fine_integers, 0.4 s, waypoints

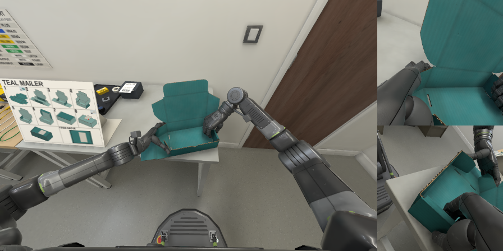R 485 -117 873, 3 -5 -100, -37 93 -6, 3, tips 15 39 123, 21 58 124, 3 56 124, -12 54 120, -27 59 109. L 453 97 890, 17 -85 -50, -98 -20 0, 96, tips 15 37 106, 20 -129 107, 4 -131 108, -13 -131 104, -30 -124 85. Base. Camera 91 2 1383, 67 1 -75, 1 -100 0
48544,-11705,87262,-5905,30672,-843,342,1496,3899,12318,2076,5834,12381,333,5648,12398,-1226,5416,11994,-2745,5873,10912,45299,9666,88973,17645,-14382,10199,9600,1455,3696,10591,2039,-12904,10727,389,-13071,10822,-1286,-13105,10413,-3036,-12411,8456,0,0,0

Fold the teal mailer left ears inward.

48472,-11525,87070,-5948,30682,-806,0,1116,6251,11245,1999,4353,11724,408,4882,12009,-1167,5157,11894,-2757,5913,10912,45485,9137,89006,17691,-14354,10220,9592,1605,3653,10613,2097,-13024,10712,393,-13086,10815,-1185,-13104,10513,-3049,-12510,8414,-11,-4,0
